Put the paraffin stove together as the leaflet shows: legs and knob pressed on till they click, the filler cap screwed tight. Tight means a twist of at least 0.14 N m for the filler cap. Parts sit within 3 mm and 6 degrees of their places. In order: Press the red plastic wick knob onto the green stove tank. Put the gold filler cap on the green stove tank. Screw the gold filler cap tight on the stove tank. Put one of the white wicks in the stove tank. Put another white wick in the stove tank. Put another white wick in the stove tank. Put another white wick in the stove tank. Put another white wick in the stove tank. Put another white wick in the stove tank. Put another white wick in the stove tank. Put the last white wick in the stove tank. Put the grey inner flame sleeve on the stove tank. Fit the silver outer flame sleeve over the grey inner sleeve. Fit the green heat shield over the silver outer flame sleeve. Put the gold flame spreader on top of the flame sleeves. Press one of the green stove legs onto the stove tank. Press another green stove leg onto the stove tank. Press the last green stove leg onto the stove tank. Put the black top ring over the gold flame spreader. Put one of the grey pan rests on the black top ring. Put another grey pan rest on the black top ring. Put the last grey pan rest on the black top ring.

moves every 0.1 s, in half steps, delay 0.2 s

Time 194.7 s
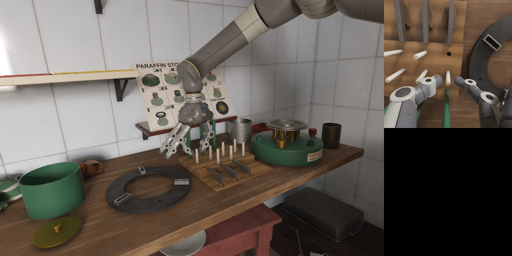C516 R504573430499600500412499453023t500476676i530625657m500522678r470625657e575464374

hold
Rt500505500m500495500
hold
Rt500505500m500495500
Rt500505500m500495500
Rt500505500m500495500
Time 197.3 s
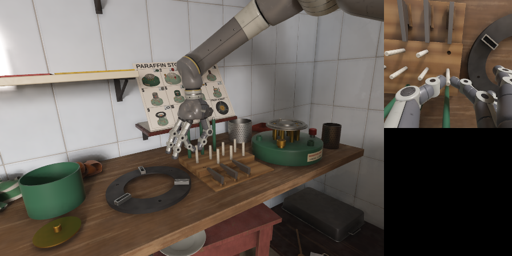C516 R504568431499600500412499453005t500485675i530599675m500513677r470596675e576462373

R502440499
R507436502
R514438503499500498500
R530442506
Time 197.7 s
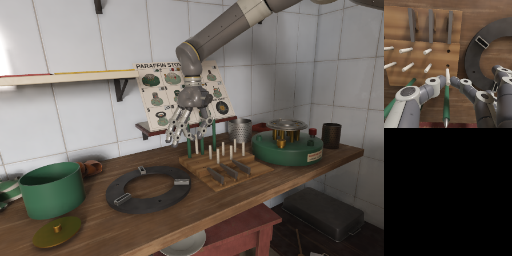C516 R505555430499600500412499453005t500485675i530597676m500513677r470594676e578456370

R548444508
R564450512
R574456515
R579464518e556466494
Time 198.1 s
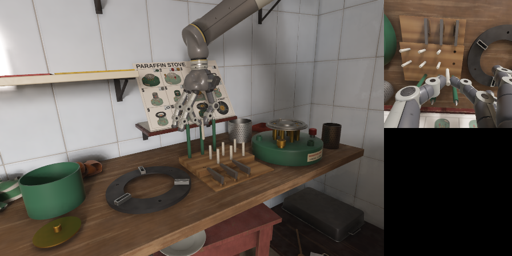C516 R513544432500600500412500453005t500485675i530597676m500513677r470594676e582450368

R583468523
R583476527
R579484530
R583492535
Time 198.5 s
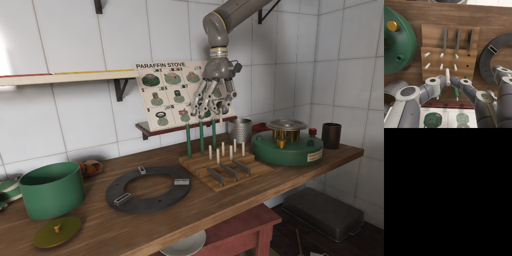C516 R533536437499600500412500453005t500485675i530597676m500513677r470594676e596441366

R588494542
R587496540
R582498538
R583498540
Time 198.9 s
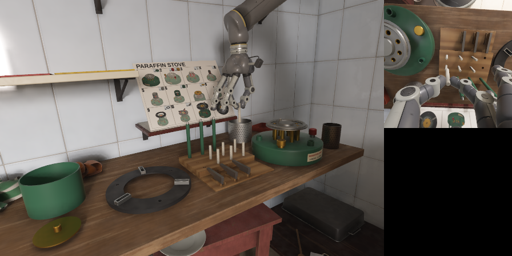C516 R549535445500600500412500453005t500485675i530597676m500513677r470594676e603439367

R586500543
R584500542
R575502536
R563504532
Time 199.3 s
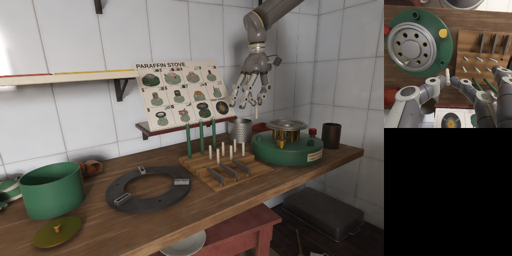C516 R570535455499600500412499453005t500485675i530597676m500513677r470594676e613440369

R555506527
R544508520
R535510513502500499500
R527512509
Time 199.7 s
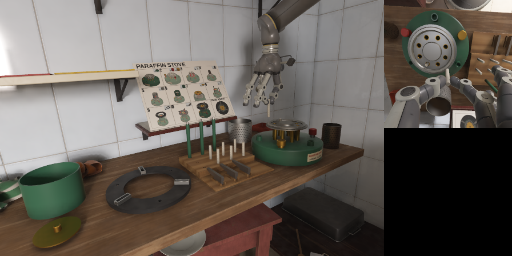C516 R581536460500600500412500453005t500485675i530597676m500513677r470594676e617442371

R522510509
R516506509
R510502505
hold
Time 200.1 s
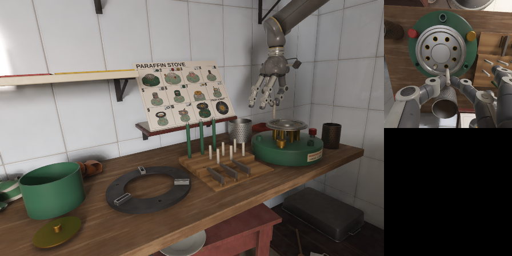C516 R587538463500600501412500453005t500485675i530597676m500513677r470594676e620444373

hold
hold
R500502500
R502506499498500501500
R502508499
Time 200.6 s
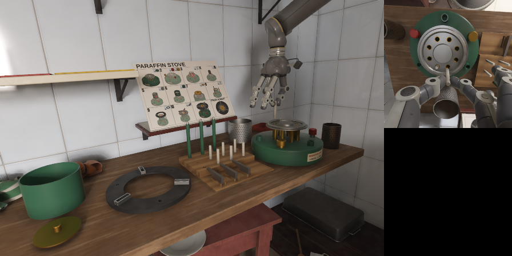C516 R588538463500600501412500453005t500485675i530597676m500513677r470594676e620444373

R503510501499500503500
R502510499500500504500
R501510497
R501510497499500503500
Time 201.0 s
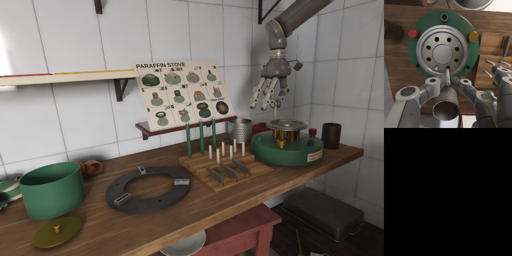C516 R588540463498600499412498453005t500485675i530597676m500513677r470594676e621445373

R499510498
R500510500499500503500
R500510500
R500512500
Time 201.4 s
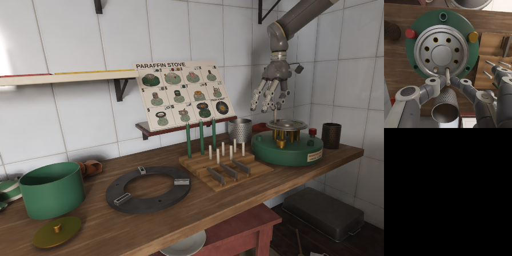C516 R588543463496600499412496453005t500485675i530597676m500513677r470594676e622446374

R500512500
R500512500
R500512500
R500510500
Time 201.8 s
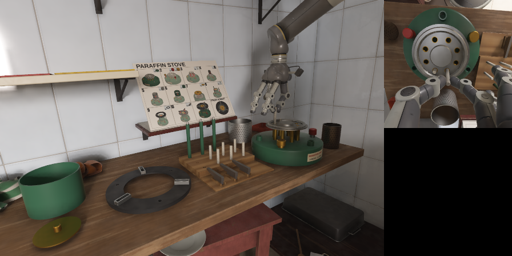C516 R588545463496600498412496453005t500485675i530597676m500513677r470594676e622447375

R500510500
R502512499
R501512497
R499510498
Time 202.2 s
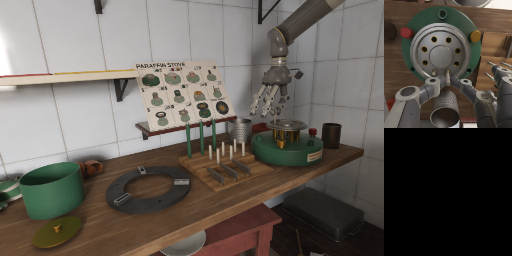C516 R588547463496600498412496453005t500485675i530597676m500513677r470594676e622447375

R500510500
R500510500
R502508499
R502506499
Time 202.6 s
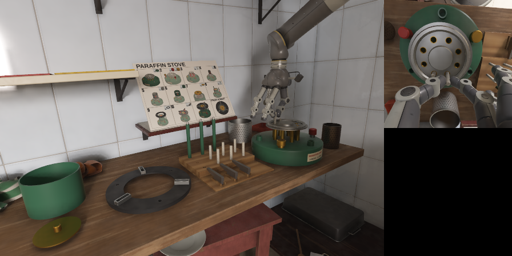C516 R588550462496600499412496453005t500485675i530597676m500513677r470594676e622448376

hold
hold
Ri500499500m500488495
Rt500504499m500494498
Rt500499500i500501500m500500501
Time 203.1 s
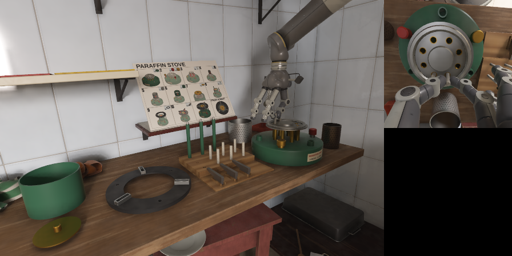C516 R589551462496600499412496453006t500484676i530596676m500513678r470594676e622448376

Rt500498500i500501500m500502500
Rt500497500m500503500
Rt500496500m500504499
Rt500493500i500509495m500507500r500510495
Ri500515491r500520489
Ri500516490r500518490
Ri500514490m500502500r500515490
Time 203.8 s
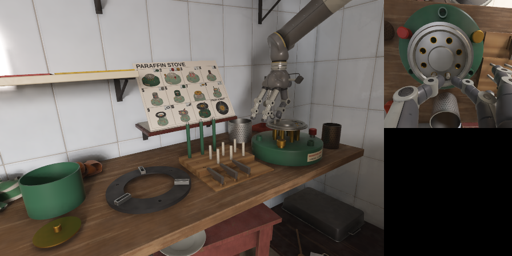C516 R589551462496600499412496453015t500480676i530599675m500518678r470596675e622448376

Ri500513490r500512491
Ri500510492r500510493
Ri500507494r500507495
Rr500504497
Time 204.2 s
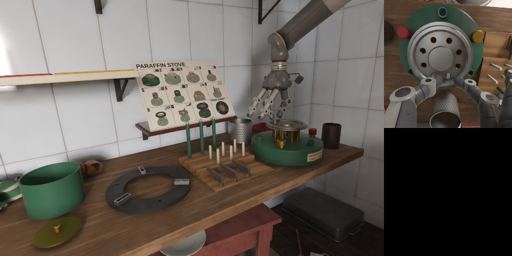C516 R589551462496600499412496453023t500476676i530617663m500522678r470616663e622448376

hold
Ri500501499
hold
hold
R500496500
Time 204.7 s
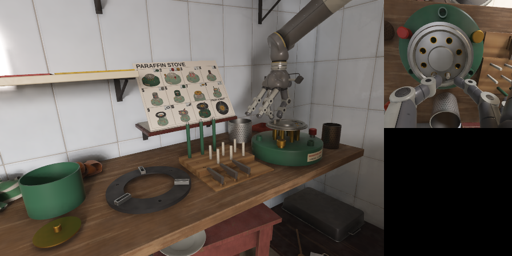C516 R589551462496600499412496453023t500476676i530624657m500522678r470624657e622448376

R500490500
R496484495
R490478489
R476478475499500498500
R458482460500500496500
